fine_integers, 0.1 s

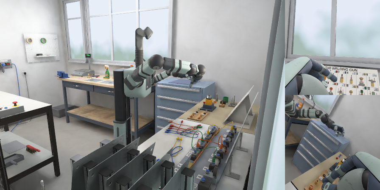R 472 -70 337, -33 25 -91, 6 97 24, 0, tips 11 33 103, 16 41 105, 5 37 57, -8 35 50. L 449 383 319, 55 -72 -42, -81 -36 -45, 17, tips 13 -19 105, 13 -60 105, 6 -37 62, -8 -34 55. Base. Camera 580 -1514 632, -30 92 -25, 95 31 -1
47156,-7042,33674,-326,-27779,-3509,0,1128,3305,10325,1603,4113,10498,530,3674,5738,-801,3464,5049,44890,38348,31900,18706,-16322,15586,1657,1272,-1923,10468,1310,-6016,10542,557,-3664,6225,-834,-3377,5530,0,0,0

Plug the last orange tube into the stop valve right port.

47141,-7014,33683,-325,-27778,-3515,6,1208,3635,10218,1606,4207,10495,528,3674,5727,-803,3465,5040,44875,38344,31906,18702,-16326,15594,1707,1258,-1924,10464,1300,-6068,10535,556,-3666,6237,-837,-3387,5481,94,-107,-22
